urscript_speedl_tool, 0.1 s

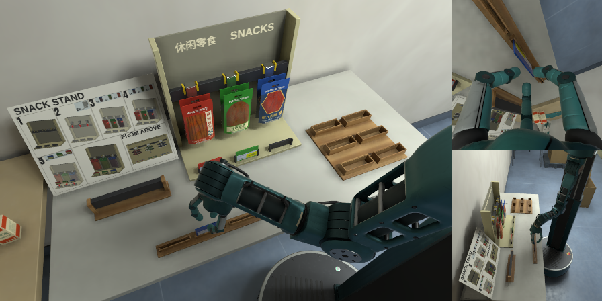R -70 684 306, -32 94 -12, -58 -30 -76, 27, tips 0 -22 152, 19 11 152, -19 11 152. Base. Camera 765, -3 79 62, 100 3 0

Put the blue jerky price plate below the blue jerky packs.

speedl(in_tool([0.011, -0.006, 0.039, 0.00, 0.03, 0.06]), a=5)
rq_move(216)
set_thumb([0.000, 0.021, 0.000])
set_index([-0.020, -0.009, 0.000])
set_middle([0.021, -0.009, 0.000])
set_base([0.000, 0.000, 0.00])
